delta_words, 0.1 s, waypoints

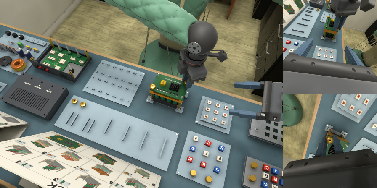R 156 603 412, 1 100 0, 26 0 -96, 21. L 293 562 320, -85 41 34, 37 0 93, 96. Base. Camera 698, -1 86 52, 100 1 0

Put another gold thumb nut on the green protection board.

R down 2 cw 40 close 21 L near 1 tipright 1 B500500500
